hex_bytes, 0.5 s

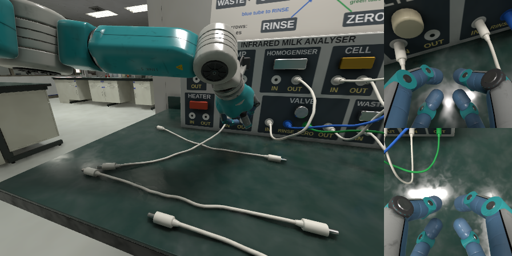R 469 -38 137, 18 82 54, 49 40 -77, 22, tips 0 -18 123, 18 0 123, 0 18 123, -18 0 123. L 134 113 408, 45 66 61, 85 -53 -5, 19, tips 0 17 123, 16 0 123, 0 -16 123, -16 0 123. Base. Head 19 19. Camera 192, 0 33 95, 100 0 0

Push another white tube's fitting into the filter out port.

800800800800800800D2280080080080080080080080080080080080077B7EE7876365E0AA0D44800800800800800800800800800800800800800800800800800
